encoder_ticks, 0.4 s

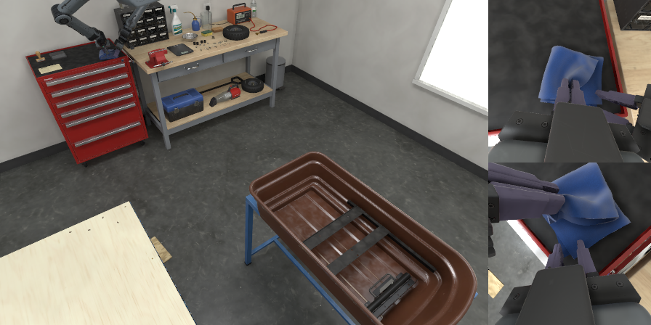R joints 50 21 -112 86 -5 -41 87, 420 11 984, 47 33 -82, 57 -82 -1, 28. L joints 56 33 -116 91 5 -32 81, 474 63 1023, 55 -39 -74, -58 -82 0, 7. Torso joints 753. Base. Camera -1779 1496 2049, 40 -62 -68, -84 -55 0
2612,2291,775,3022,1993,1587,3033,28,2681,2421,730,3080,2107,1683,2973,7,753,0,0,2048

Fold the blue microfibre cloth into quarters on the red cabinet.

2608,2286,775,3011,1993,1591,3032,28,2681,2421,730,3080,2107,1684,2972,6,753,0,0,2048
